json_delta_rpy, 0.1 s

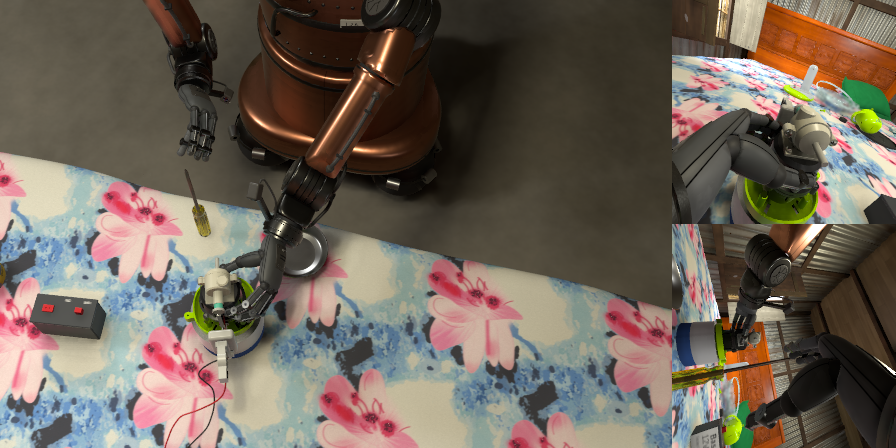R 553 -132 156, 90 -5 -43, 36 62 69, 81, tips 12 -11 103, 18 89 104, 3 90 105, -11 90 102. L 772 -6 137, 56 -75 -35, -81 -59 -1, 56, tips 13 -3 106, 18 -71 105, 4 -72 105, -11 -76 102. Camera 1172 264 1273, -44 -11 -89, -25 97 1

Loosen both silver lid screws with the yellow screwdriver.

{"right": {"position": {"x": -2.7, "y": -0.9, "z": -3.2}, "rotation": {"roll": 5.6, "pitch": 3.3, "yaw": -2.8}}, "left": {"grip": 0.51}}
